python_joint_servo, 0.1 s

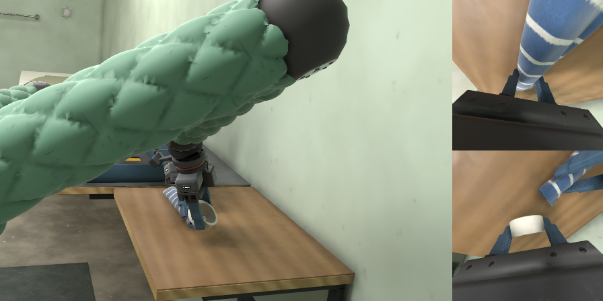R joints 124 17 -117 119 -91 58 136, 649 118 64, 35 9 -93, 53 80 27, 63. L joints 93 63 -92 118 109 -66 -39, 674 237 21, 0 -50 -87, 100 0 0, 34. Torso joints 486. Camera 215 -846 476, 43 87 -24, 90 -41 11
right.servo_j([2.160, 0.305, -2.036, 2.074, -1.590, 1.019, 2.371])
right.gripper.move(0.063)
left.servo_j([1.629, 1.098, -1.610, 2.061, 1.899, -1.159, -0.675])
left.gripper.move(0.034)
torso.move(0.486)

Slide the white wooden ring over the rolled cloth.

right.servo_j([2.113, 0.347, -2.004, 2.037, -1.495, 0.997, 2.363])
right.gripper.move(0.058)
